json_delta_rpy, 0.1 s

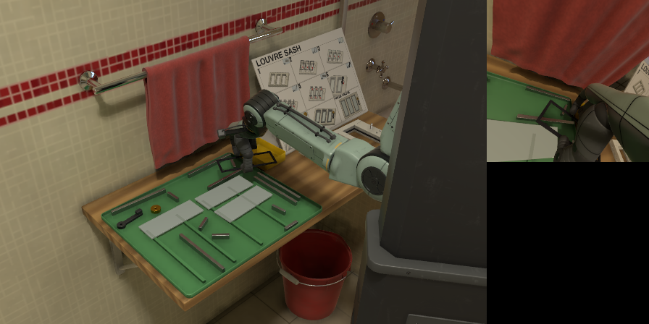R 450 422 65, 3 0 -100, 89 45 2, 32, tips 21 21 132, 22 90 132, 8 54 78, -13 50 69. Base. Camera -695 205 832, 82 15 -55, 18 -98 0

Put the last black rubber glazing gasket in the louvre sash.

{"arm": {"position": {"x": 6.4, "y": -17.7, "z": 0.8}, "rotation": {"roll": -0.2, "pitch": -0.2, "yaw": -3.9}, "grip": 0.14}}
